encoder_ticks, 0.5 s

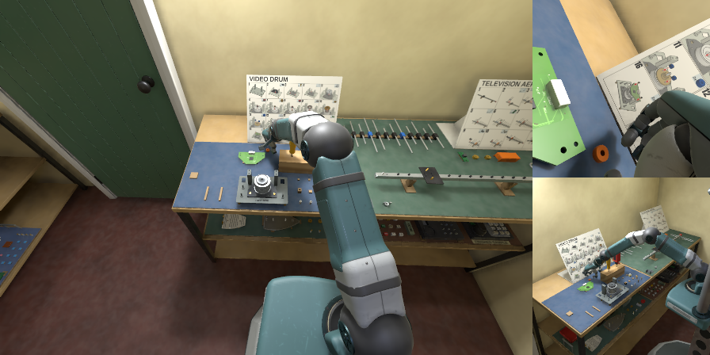R joints -23 56 74 12 -13, 714 292 23, 9 -11 -99, 83 55 1, 18, tips 17 23 107, 17 69 108, 6 44 74. Torso joints 571. Base. Head 10 53. Camera 13 186 729, 59 11 -80, 18 -98 0
1781,2686,2885,2184,1904,18,17,23,107,17,69,108,6,44,74,571,0,0,2048,2163,2650

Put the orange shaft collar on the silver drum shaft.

1778,2696,2878,2177,1903,15,17,26,106,17,68,107,5,44,74,571,0,0,2048,2161,2649
